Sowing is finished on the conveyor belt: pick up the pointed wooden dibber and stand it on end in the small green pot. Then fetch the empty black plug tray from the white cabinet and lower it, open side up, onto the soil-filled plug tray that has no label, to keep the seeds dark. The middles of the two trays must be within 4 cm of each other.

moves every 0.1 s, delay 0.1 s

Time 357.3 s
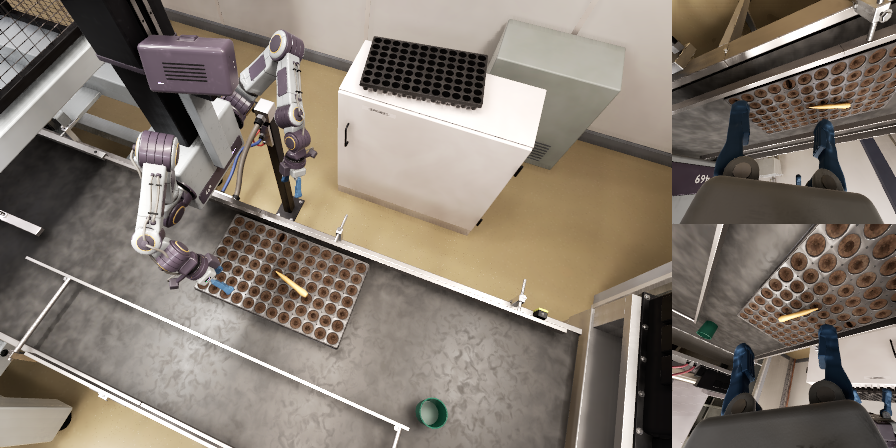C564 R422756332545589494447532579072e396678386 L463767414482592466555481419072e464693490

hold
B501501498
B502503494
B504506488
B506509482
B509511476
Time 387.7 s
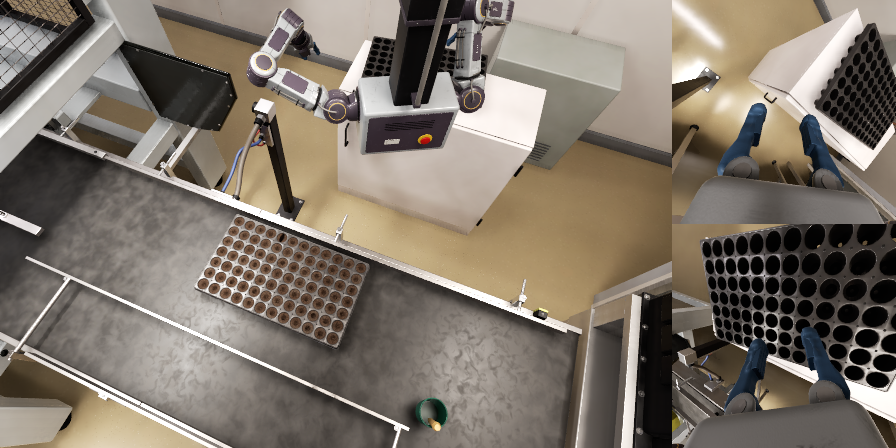C564 R627763575466588532594535503038e610687523 L485763571532588534594465503038e446714499

B509484437
B508485443
B508487449
B507489455
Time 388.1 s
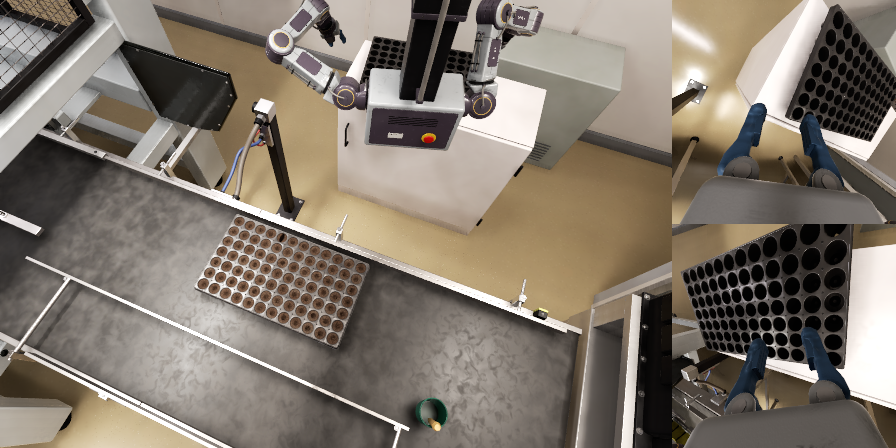C564 R650763566472588537593535487038e624687518 L509763586537588528593465487038e458714521

B506491462
B505492470
B504494478
B502496485
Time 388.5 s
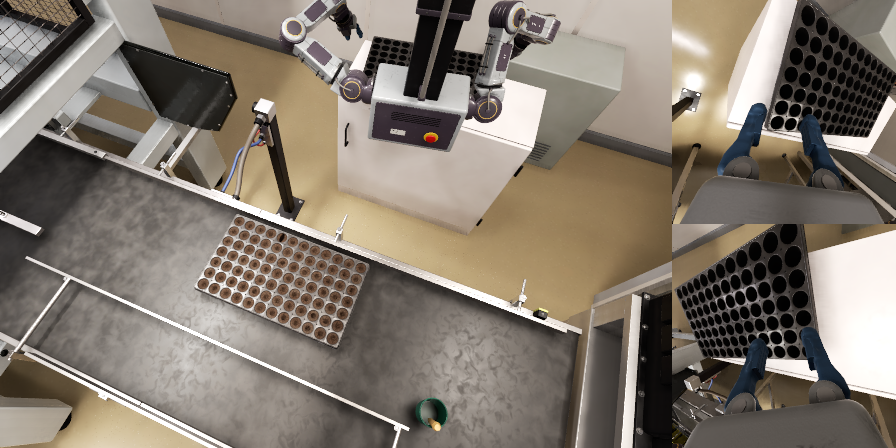C564 R662763559475588540591535478038e631687514 L523763592540588525591465478038e466714533

hold
hold
hold
hold
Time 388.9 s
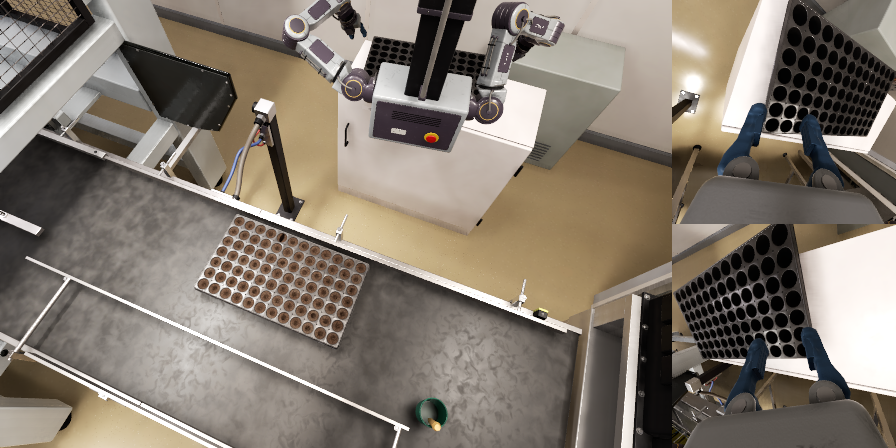C564 R663763558476588540591535477038e632687513 L525763593540588524591465477038e467714534

hold
R502507501501500506500 L501507503498501495500
R504515503502499512500 L501514506496501489500
R506522505503499517500e551514501 L503522508494502483500
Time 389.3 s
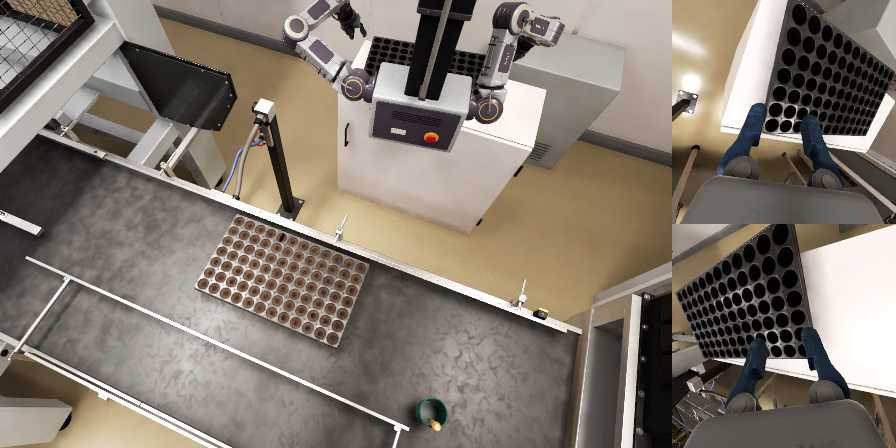C564 R663765558471587541589540478038e636688513 L525765594544587522589460477038e467715534

R507525506503499520500e561519496 L503525509493502480500
R507526507504499522500e566525491 L503527510493502479500
R508527507504499523500e568532488 L502528511493502478500
R508527507504499523500e564540488 L502528511493502478500
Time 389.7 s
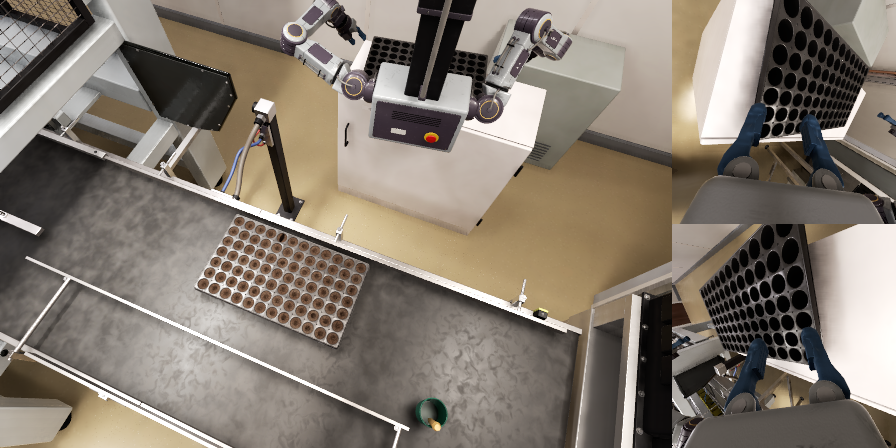C564 R666773561450575543577561481038e657696511 L526773597564576514577439480038e465723536

R509527506504499522500e560547486 L502527511493502478500
R509527506504499522500e556555483 L501527512493502478500
R509527506504499522500e551563482 L501527512493502478500
R509526506504499522500e543569480 L501526511493502478500
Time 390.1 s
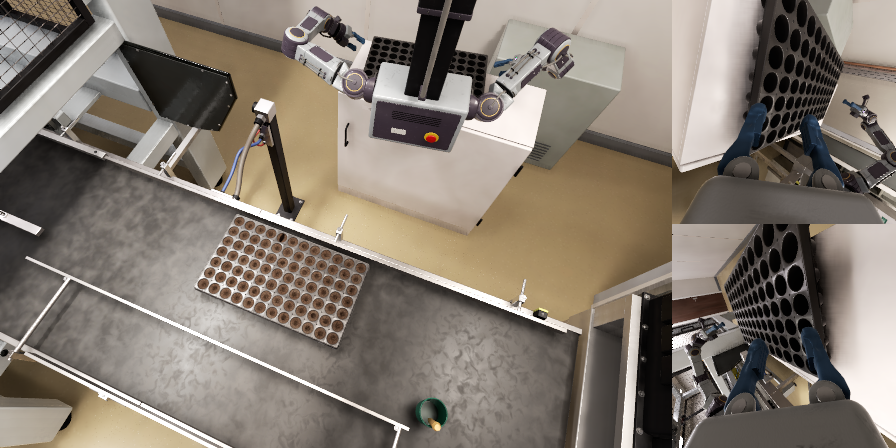C564 R668784563430556544556582486038e677713507 L527784601583556505556418485038e466730540

R509524505504500520500e535569479 L501524509494502480500
R509518503504500516500 L500519507495501484500
R508512502503501511500 L500514504497501489500
R506506501
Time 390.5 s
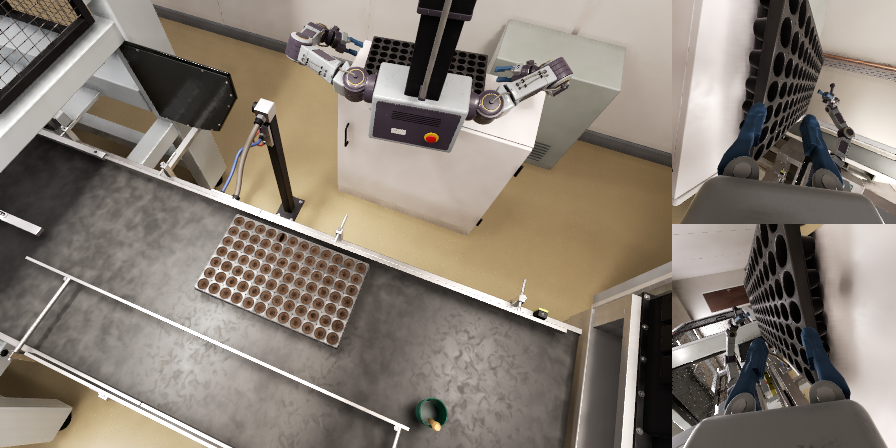C564 R671789564421542546541590489038e686734501 L527789604591542500541410489038e469738544

hold
L500501501
hold
hold
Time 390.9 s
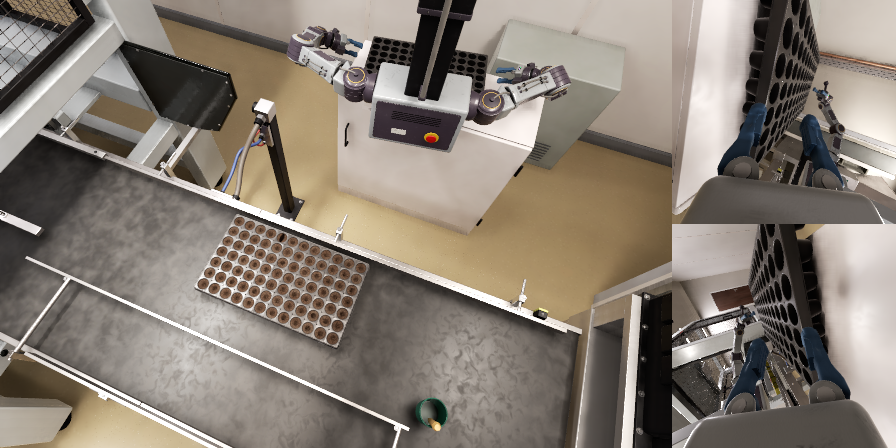C564 R671790565421540546540591490038e686736500 L527790604592540500539409489038e469739545

hold
R496511502 L505511500
R493521504 L511521500
R489529506 L516529500
R488529508 L518529500
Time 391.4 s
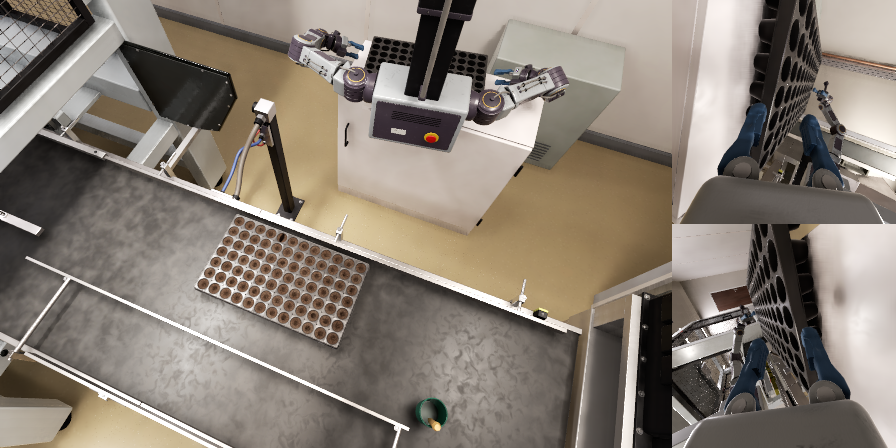C564 R669797566421540546539591490038e686740502 L531797604592540500539409489038e471742547

R486525509 L519524500
R485519509 L519518500
R485513509 L519512501
R486509508 L517509500
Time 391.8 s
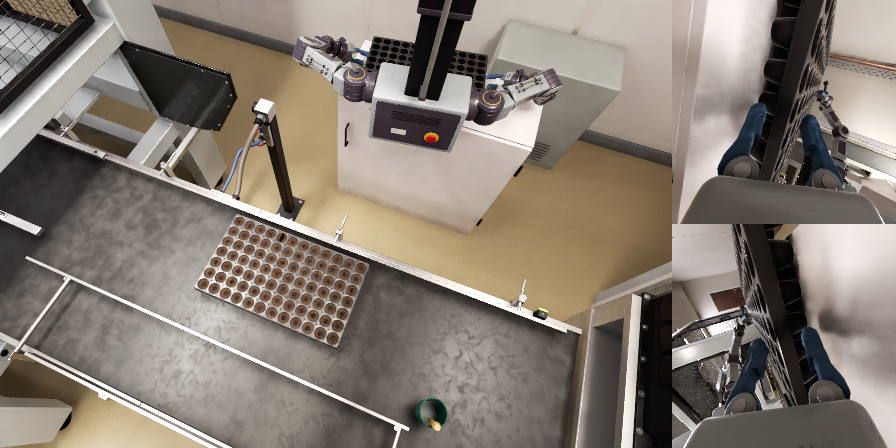C564 R664803569421539546539591490038e684744505 L537802604592540500539409489038e474746550

R491505506 L512506500
R495503503
hold
R500500500500500500462 L500500500500500500462
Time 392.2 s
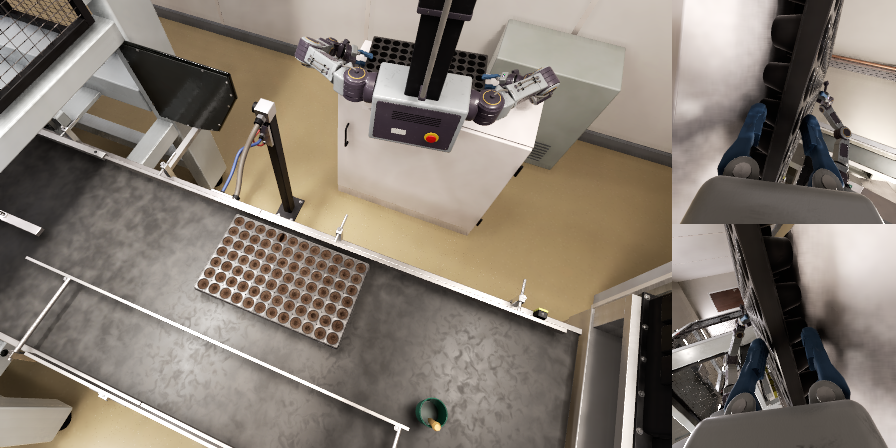C564 R662804570421540546539591490038e683744507 L540804604592540500539409489038e475747551

hold
hold
hold
hold
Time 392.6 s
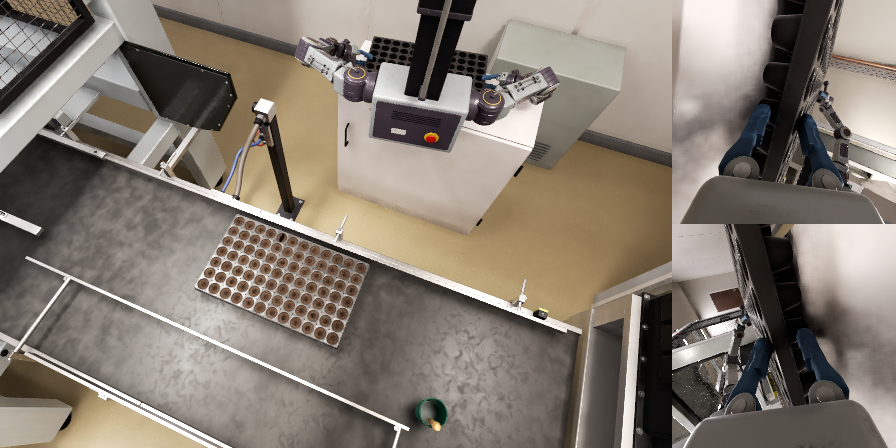C564 R662804570421539546539591490023e683744507 L540804604592540500539409489022e475747551

hold
hold
hold
hold
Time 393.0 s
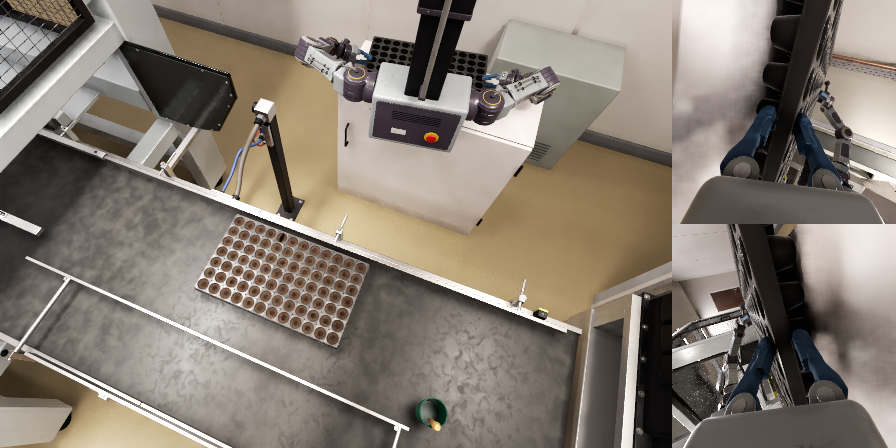C564 R662803570421539546539591490019e683744507 L540804604592540500540409488017e476746551

hold
R501493499499501500500 L500492500
R501483499 L500482500
R500472498 L499470499
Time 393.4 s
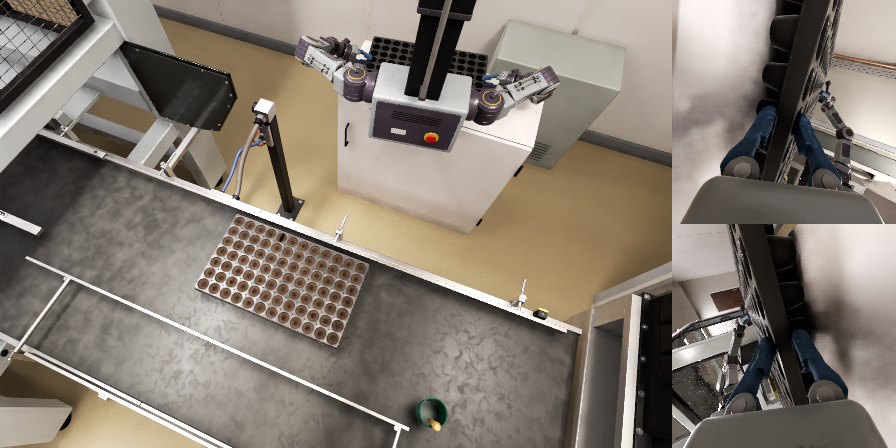C564 R662801570421539547539591489019e683742507 L540802604591541500541409488017e475745551

R499465496 L497463497
R496459492500499500500 L493457491499499498500
R493455487 L490454484
R490453483500498500500 L487452479499498498500
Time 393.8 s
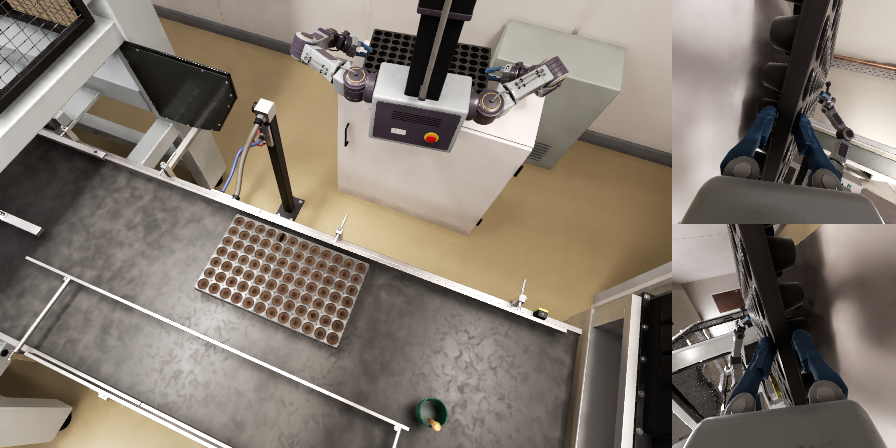C564 R660787568421539547539591489019e683728504 L538787601591542501541410489017e470738546

R489455482 L486453477
R490460483500498500500 L487459478
R492467485500498500500 L490466482
R494476489 L492476487
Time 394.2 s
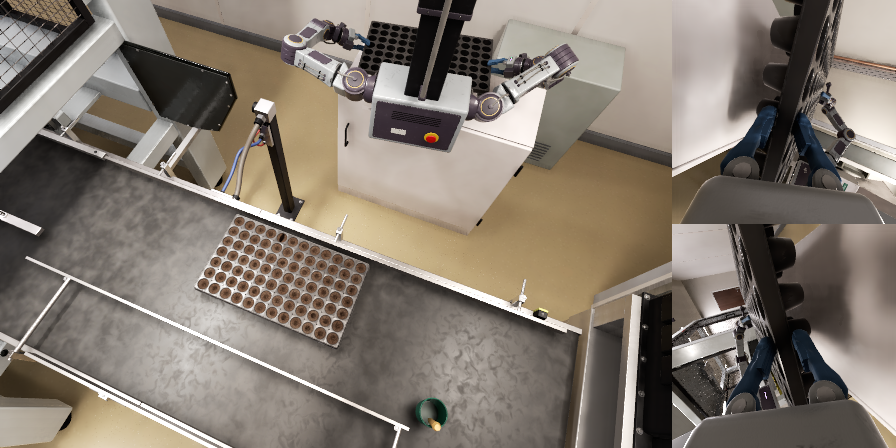C564 R657775563421539546539591489019e681714500 L534775594591542502542410489016e462734536

R496484493 L495483492
L497490495499499497500
R500496498 L498495498
hold
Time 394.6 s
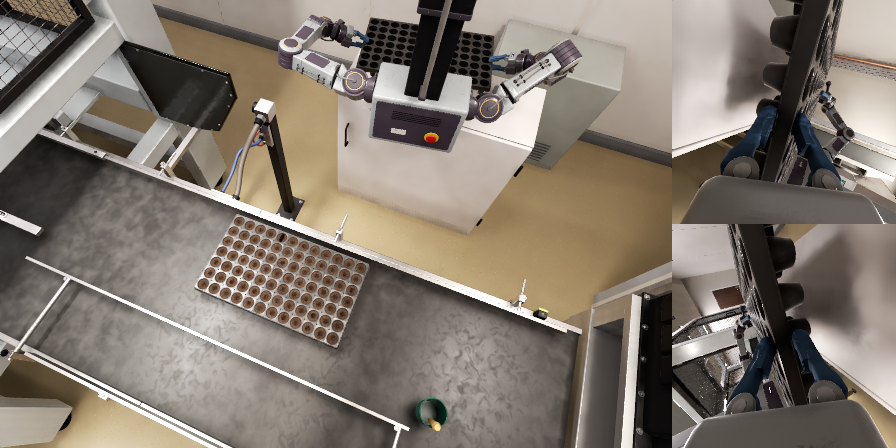C564 R656771561420539545539591490019e680710498 L533771592591541502541409489016e461734533

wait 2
R500500500
B499500503
B498500508
B498500513
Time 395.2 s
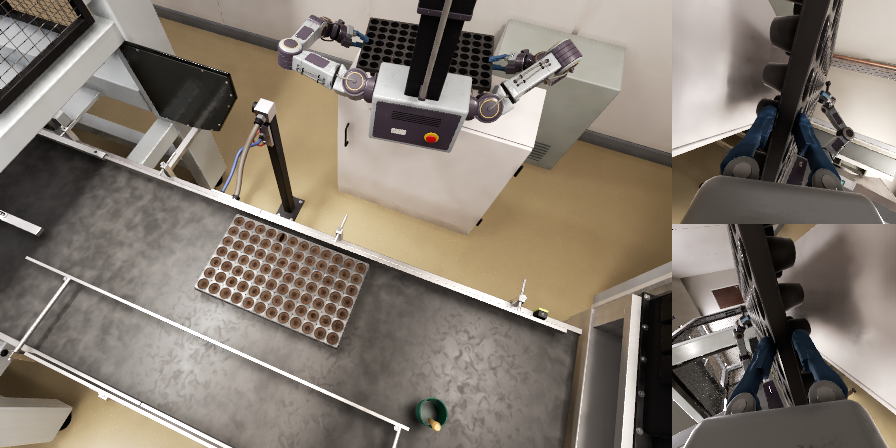C564 R655771562420540545539591490019e679710498 L532771591591541503541409490016e460734531

B497500518
B495500524
B494500529
B493500534
